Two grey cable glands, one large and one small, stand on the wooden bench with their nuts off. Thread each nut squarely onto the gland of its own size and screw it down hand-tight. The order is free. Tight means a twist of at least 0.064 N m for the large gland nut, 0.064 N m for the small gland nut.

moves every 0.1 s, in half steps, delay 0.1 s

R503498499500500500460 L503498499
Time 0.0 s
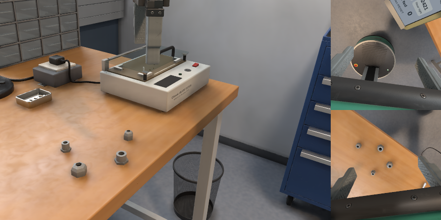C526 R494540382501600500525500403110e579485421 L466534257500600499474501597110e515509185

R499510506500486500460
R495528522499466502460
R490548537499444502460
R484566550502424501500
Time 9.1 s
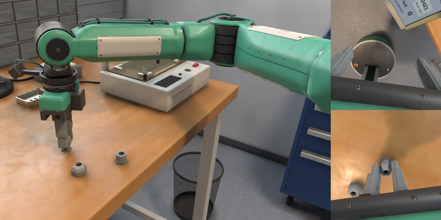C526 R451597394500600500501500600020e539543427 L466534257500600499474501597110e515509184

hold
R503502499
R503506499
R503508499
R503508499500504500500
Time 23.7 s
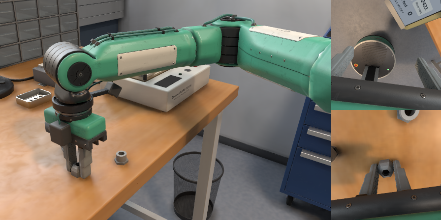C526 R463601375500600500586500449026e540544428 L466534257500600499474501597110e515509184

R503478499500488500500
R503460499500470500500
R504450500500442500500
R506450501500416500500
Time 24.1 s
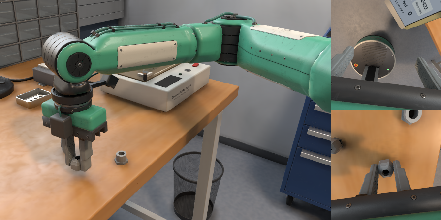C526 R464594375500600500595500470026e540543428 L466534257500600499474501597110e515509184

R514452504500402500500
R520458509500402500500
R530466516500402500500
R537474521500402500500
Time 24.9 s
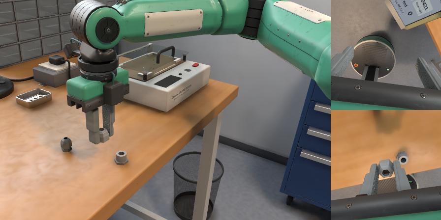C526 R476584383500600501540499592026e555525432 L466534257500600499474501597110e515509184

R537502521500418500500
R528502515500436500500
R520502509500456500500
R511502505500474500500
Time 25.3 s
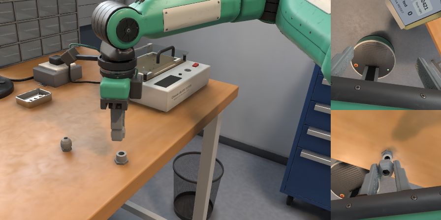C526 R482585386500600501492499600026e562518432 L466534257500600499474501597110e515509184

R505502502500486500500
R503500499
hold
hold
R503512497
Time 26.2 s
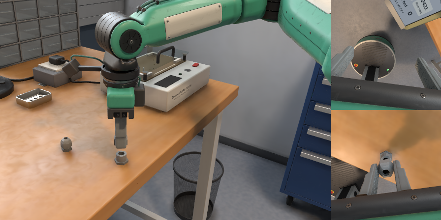C526 R483591386500600500485500599026e562518432 L466534257500600499474501597110e515509184

R503514499
hold
hold
hold
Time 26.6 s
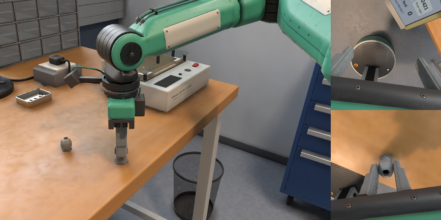C526 R483595386500600500485500599026e561518432 L466534257500600499474501597110e515509184

R503500499
R503502499
R503504499
R501504498
R501506498
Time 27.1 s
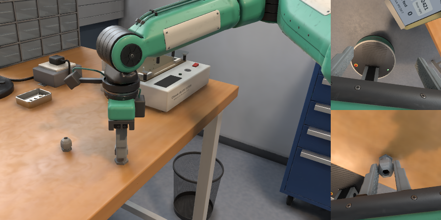C526 R483596386500600500485500599026e561518432 L466534257500600499474501597110e515509184

R503506499
hold
hold
R503498499
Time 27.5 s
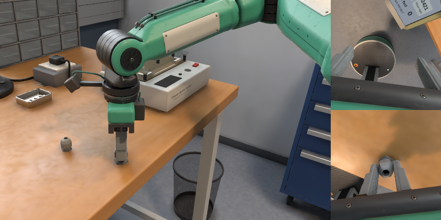C526 R483597386500600500485500599026e561518432 L466534257500600499474501597110e515509184

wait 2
R503502499
R503506499
R503508499
R503508499500504500500
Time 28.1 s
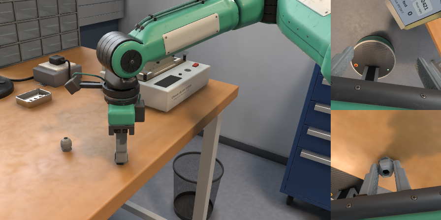C526 R483598386500600500485500599026e561519432 L466534257500600499474501597110e515509184

R503506499500532500500
R503506499500564500500
R503506499500588500500
R503506499500604500500
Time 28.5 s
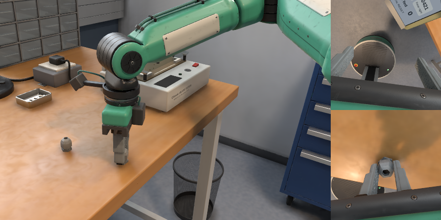C526 R483598386500600500526500596026e560518432 L466534257500600499474501597110e515509185

R503506499500610500500
R503506499500612500500
R503506499500614500500
R503506499500612500500
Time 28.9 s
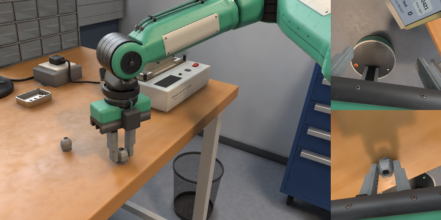C526 R483598386500600500589500546026e560518432 L466534257500600499474501597110e515509185

R503506499500610500500e496508500
R503506499500612500500
R503506499500614500500
R503506499499614502500
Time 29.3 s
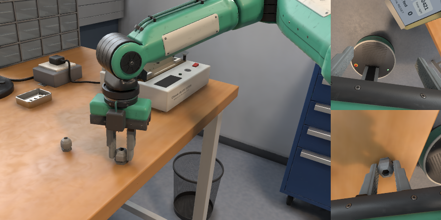C526 R483598386500600500594500466026e560518432 L466534257500600499474501597110e515509185

R503506499499610502500
R503506499500612500500e497512503
R503506499498612499500
R503506499498612499500
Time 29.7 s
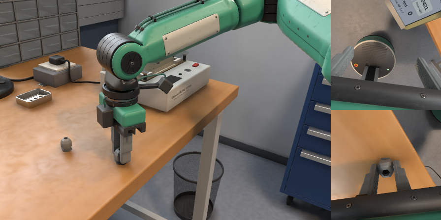C526 R483598386500600500539500408026e560519432 L466534257500600499474501597110e515509185

R503506499500612500500
R503506499500612500500
R503506499500612500500
R503506499500612500500
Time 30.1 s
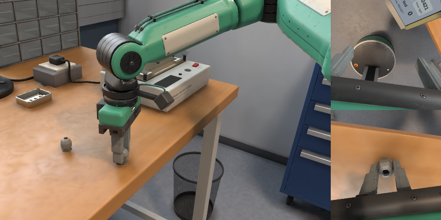C526 R483599386500600500459500409026e560518432 L466534257500600499474501597110e515509185

R503506499500614500500
R503506499500614500500
R503506499500610500500
R503506499499612502500
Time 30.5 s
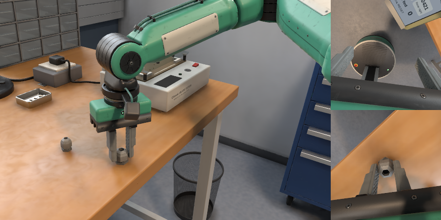C526 R483599386500600500405500469026e560518432 L466534257500600499474501597110e515509185

R503506499499612502500
R503506499500610500500e494510499
R503506499500590500500
R503506499500568500500
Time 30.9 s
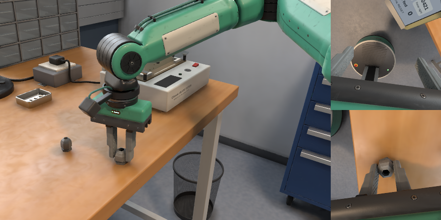C526 R483599386500600500410500543026e560518432 L466534257500600499474501597110e515509185

R503506499500540500500
hold
hold
hold
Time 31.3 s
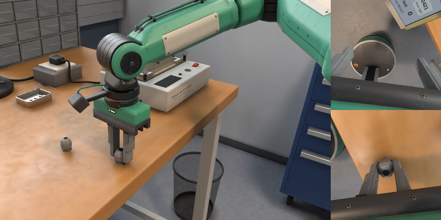C526 R483599386500600500419500558026e560518432 L466534257500600499474501597110e515509185

R503502499
R503498499500500500515
R503498499500500500511
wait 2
R503496497500492500500
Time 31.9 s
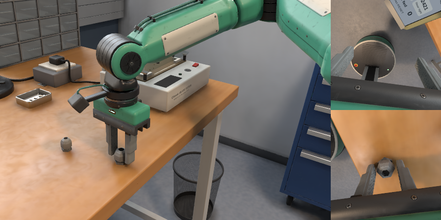C526 R483599386500600500419500558037e560517432 L466534257500600499474501597110e515509185

R503496499500452500500
R502498501500408500500
R502498501500388500500
R501498498500384500500
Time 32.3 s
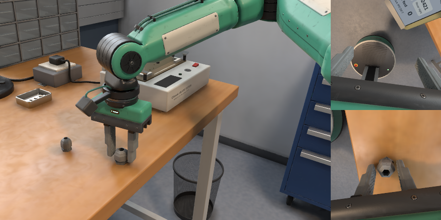C526 R483599387500600500401500516037e560517432 L466534257500600499474501597110e515509185

R501498498500384500500
R503498499500386500500e496510500
R503498499500384500500
R503498499500382500500
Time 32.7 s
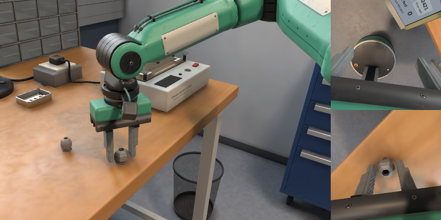C526 R483599386500600500424500435037e560518432 L466534257500600499474501597110e515509185

R503498499500384500500
R503496499500384500500
R503496499502384501500
R503498499502384501500
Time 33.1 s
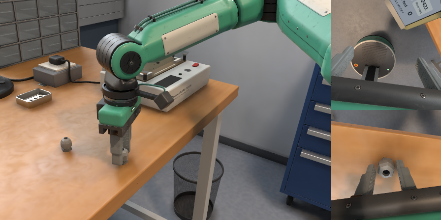C526 R483599387500600500500500400037e560518432 L466534257500600499474501597110e515509185

R503498499500384500500e496510500
R501498498500384500500
R501498498500382500500
R503498499500384500500
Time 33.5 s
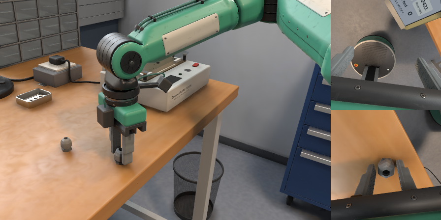C526 R483599386500600500576500435037e560518432 L466534257500600499474501597110e515509185

R503498499500384500500
R503498499502388501500
R503498499502402501500
R503498499500424500500
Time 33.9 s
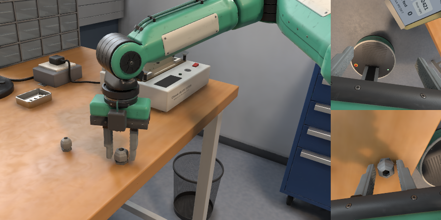C526 R483599386500600500599500514037e560518432 L466534257500600499474501597110e515509185

R503498499500456500500
R503498499500482500463
R503496499500494500500
hold
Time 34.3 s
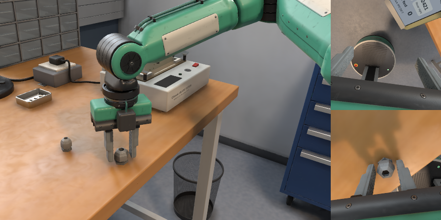C526 R483599386500600500591500541027e560518432 L466534257500600499474501597110e515509185

hold
R503500499
R503504499
R503506499500506500500
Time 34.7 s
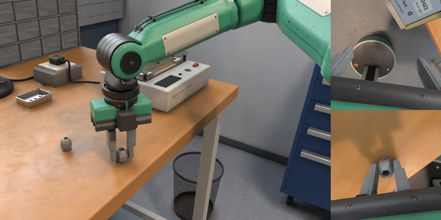C526 R483599387500600500591500542026e560518432 L466534257500600499474501597110e515509185

R501506498500538500500
R501506498500574500500e495516502
R503506499500598500500
R503506499500608500500
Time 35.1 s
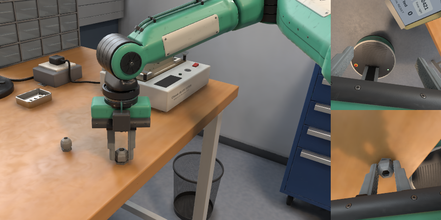C526 R483599387500600500600500496026e560519432 L466534257500600499474501597110e515509185

R503506499500612500500
R501506498500614500500
R501506498500616500500
R501506498500616500500
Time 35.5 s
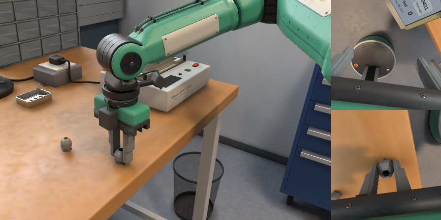C526 R483599386500600500564500423026e560519432 L466534257500600499474501597110e515509185

R501506498500614500500
R503506499500614500500
R503506499499616502500
R503506499499616502500
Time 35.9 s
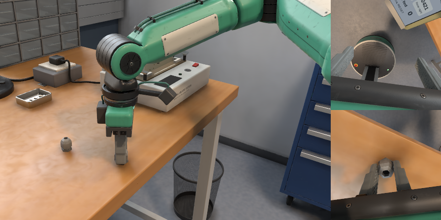C526 R483599386500600500484500401026e560518432 L466534257500600499474501597110e515509185

R503508499500614500500
R503508499500616500500e495516502
R503510499500614500500e497516503
R503510499500614500500e492506499
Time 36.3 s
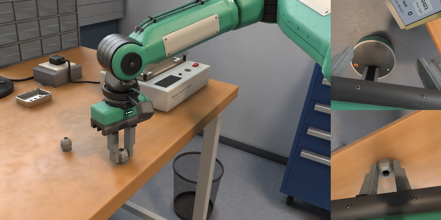C526 R483599386500600500416500446026e560519432 L466534257500600499474501597110e515509185

R503512499500614500500e492504499
R503512499500612500500
R503512499500602500500
R503512499500584500500
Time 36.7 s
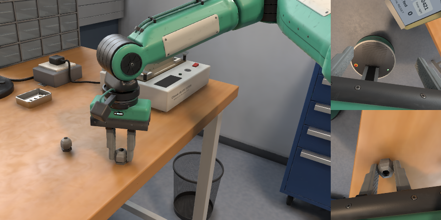C526 R483599386500600500403500524026e560518432 L466534257500600499474501597110e515509185

R503512499500564500500
R503512499500548500500
R503512499500526500500
hold
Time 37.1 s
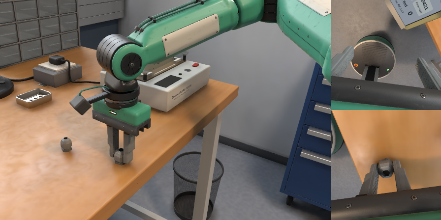C526 R483599386499600500417499556026e560518432 L466534257500600499474501597110e515509185

hold
R504506500
R504500500
R504498500
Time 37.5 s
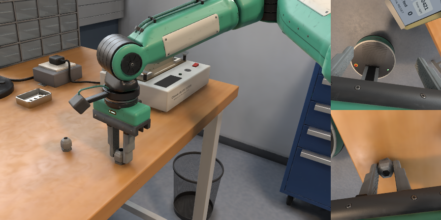C526 R483599386499600500417500556026e560518432 L466534257500600499474501597110e515509185

R503498499500502500519
R503498499
hold
hold
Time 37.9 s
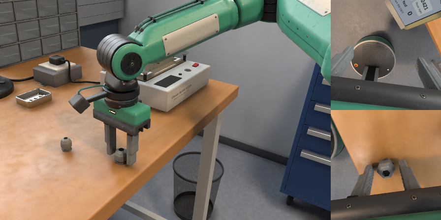C526 R483599386500600500418500557045e560518432 L466534257500600499474501597110e515509185

R503494499
R503478499
R505456498500498500500
R518432495500486500500
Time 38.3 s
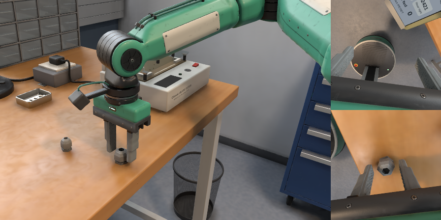C526 R483595386500600500417500556045e562516432 L466534257500600499474501597110e515509184

R535418491500472500500
R557426486500464500500e549468498
R572440482500462500500e560462494
R573454485500466500500e561460490
